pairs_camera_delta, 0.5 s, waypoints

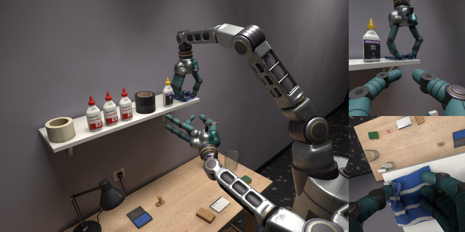R 89 -145 1500, 9 89 45, -90 27 -35, 61, tips 0 -46 231, 37 44 234, 0 44 234, -37 44 234. L 128 13 1282, -13 -64 76, 99 -6 12, 23, tips 0 27 232, 37 -164 207, 0 -24 234, -37 -164 207. Camera 2103, -1 -91 -42

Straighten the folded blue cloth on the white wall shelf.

R: position x=-5 y=+1 z=-2 rotation rx=+1.3 ry=+1.1 rz=-2.4 grip=-10 thumb thumb_x=+0 thumb_y=+7 thumb_z=-1 index index_x=+0 index_y=-5 index_z=+0 middle middle_x=+0 middle_y=-4 middle_z=+0 ring ring_x=+0 ring_y=-4 ring_z=+0 | L: position x=+0 y=+0 z=+1 grip=+1 thumb thumb_x=+0 thumb_y=+0 thumb_z=+0 index index_x=+0 index_y=+0 index_z=+1 middle middle_x=+0 middle_y=+0 middle_z=+0 ring ring_x=+0 ring_y=+0 ring_z=+0
